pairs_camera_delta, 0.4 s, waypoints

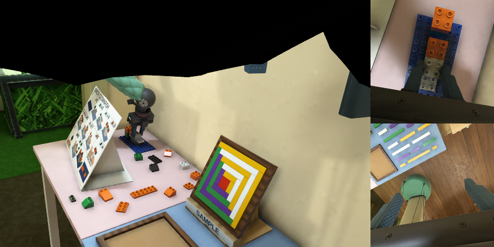R 90 -39 253, -7 92 38, 35 37 -86, 110. L -226 47 1483, -27 75 60, 81 -16 56, 30. Base. Camera 672, 6 -92 -38

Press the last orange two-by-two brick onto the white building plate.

R: position x=+0 y=+0 z=+0 | L: position x=+0 y=-2 z=-1 rotation rx=+0.0 ry=+0.1 rz=-0.2 grip=+15 | base forward=+0 left=+0 turn_left=+0.0
